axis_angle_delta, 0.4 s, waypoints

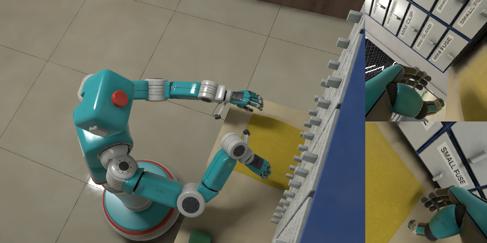R 456 -277 68, 0 0 -100, 69 -73 0, 30, tips 10 11 82, 14 51 83, 3 51 83, -8 51 80, -18 53 72. L 531 -97 81, 57 -42 -71, -57 42 -71, 30, tips 10 -11 82, 14 -51 83, 3 -51 83, -8 -51 80, -18 -53 72. Camera 230 -578 1268, 5 41 -91, 92 -37 -12

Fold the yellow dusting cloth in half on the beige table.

right position: 0.6 -0.7 -5.5; gripper: 3.0; thumb: 0.0 0.0 0.1; index: 0.0 0.0 0.0; middle: 0.0 0.0 0.0; ring: 0.0 0.0 0.0; little: 0.1 0.0 0.0
left position: 2.5 -1.4 -5.5; rotation: 0.37 -0.93 -0.06 0.7; thumb: 0.0 0.0 0.1; index: 0.0 0.0 0.0; middle: 0.0 0.0 -0.1; ring: 0.0 0.0 0.0; little: 0.1 0.0 0.0
